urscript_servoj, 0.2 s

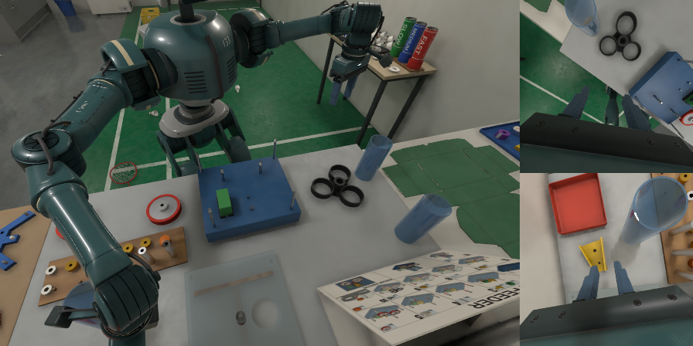R joints 93 47 -103 53 -101 93 -63, 547 -504 157, -13 -34 -93, -93 36 0, 28. L joints 106 56 -84 105 104 -105 51, 426 258 306, 0 0 -100, -3 -100 0, 60. Torso joints 360. Base. Camera 746 -355 693, -49 43 -76, 66 75 1
servoj([1.6315, 0.8182, -1.7991, 0.9289, -1.7599, 1.6222, -1.0951]) # right
rq_move(190) # right
servoj([1.8425, 0.9715, -1.4663, 1.8390, 1.8139, -1.8398, 0.8831]) # left
rq_move(117) # left
set_torso([0.360])
set_base([0.000, 0.000, 0.0000])

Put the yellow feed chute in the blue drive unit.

servoj([1.5418, 0.7621, -1.8027, 0.7839, -1.7563, 1.5543, -1.0940]) # right
set_base([0.000, 0.000, 0.0004])
